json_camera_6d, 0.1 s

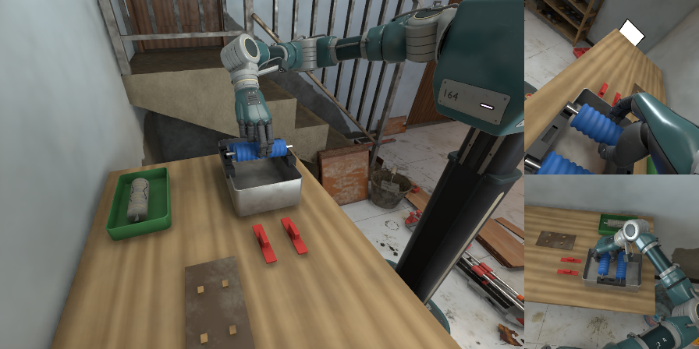R -5 -68 608, 1 83 56, 30 54 -79, 38, tips 15 21 124, 24 74 126, 7 74 125, -10 42 56, -22 42 51. Camera 432, -1 -82 -57
{"arm": {"position": [-0.005, -0.068, 0.608], "rotation": [0.955, -0.173, 0.243, 0.298, 0.535, -0.791], "gripper": 0.038, "thumb": [0.015, 0.021, 0.124], "index": [0.024, 0.074, 0.126], "middle": [0.007, 0.074, 0.125], "ring": [-0.010, 0.042, 0.056], "little": [-0.022, 0.042, 0.051]}}

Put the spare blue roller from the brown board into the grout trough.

{"arm": {"position": [-0.004, -0.069, 0.608], "rotation": [0.954, -0.173, 0.245, 0.300, 0.534, -0.790], "gripper": 0.023, "thumb": [0.017, 0.042, 0.119], "index": [0.022, 0.063, 0.124], "middle": [0.006, 0.064, 0.122], "ring": [-0.011, 0.042, 0.056], "little": [-0.022, 0.042, 0.051]}}
